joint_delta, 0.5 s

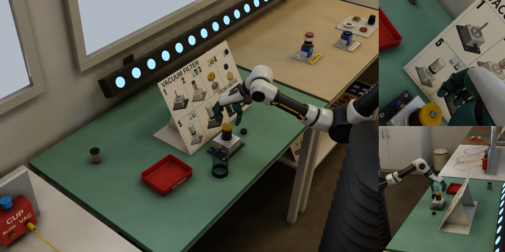R joints 19 7 97 1 -79 10, 535 -288 137, -1 0 -100, 99 -17 -1, 52, tips 15 13 124, 21 80 126, 4 81 125, -13 81 122, -27 83 109. Torso joints 413. Base. Camera 423 1041 1161, 15 -77 -62, -98 -19 0

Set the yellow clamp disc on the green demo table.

R488497477497537501499t500501500i500500500r500500500l500500500 B500500500
